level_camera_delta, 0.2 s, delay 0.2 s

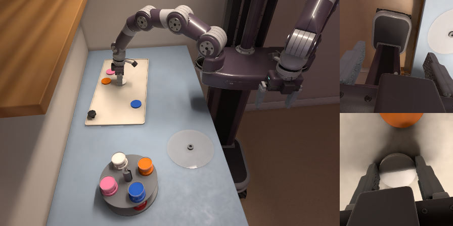R -299 832 1083, -12 99 -2, -12 0 99, 59. L 355 530 564, 0 100 0, -100 0 0, 94. Base. Camera 853, 0 72 70, 100 0 0

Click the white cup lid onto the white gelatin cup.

R503496486500500500485 L500500500 B500500500
